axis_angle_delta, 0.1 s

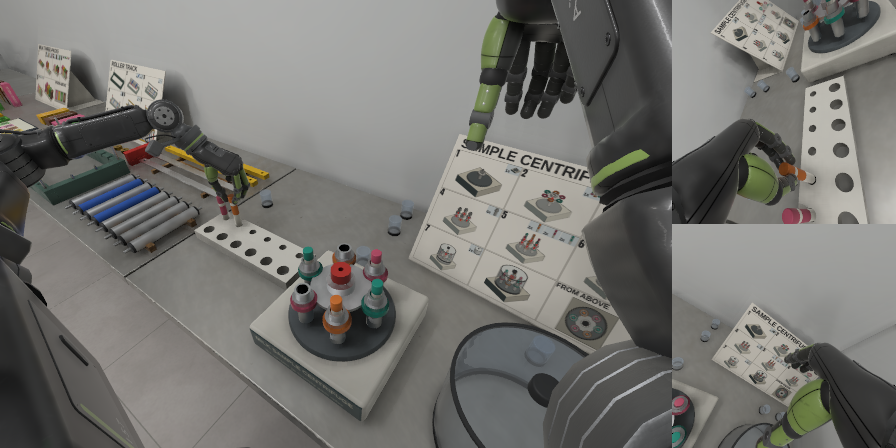R 520 -210 422, 0 0 -100, 100 0 0, 96, tips 15 -12 123, 21 106 124, 4 106 125, -13 107 122, -28 104 102. L 471 333 116, 0 0 -100, -60 80 0, 10, tips 15 -32 124, 24 -56 125, 6 -58 125, -10 -40 60, -21 -39 55. Base. Camera 164 -307 550, 57 54 -62, 67 -74 -3

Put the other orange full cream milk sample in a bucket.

right position: 0.0 0.0 0.0
left position: 0.0 0.0 1.8; gripper: 0.0; thumb: 0.1 -1.0 -0.3; index: -0.1 0.4 -0.1; middle: 0.0 0.5 -0.2; ring: 0.0 -0.1 -0.3; little: 0.0 0.0 -0.1
base: 0.0 0.0 0.0
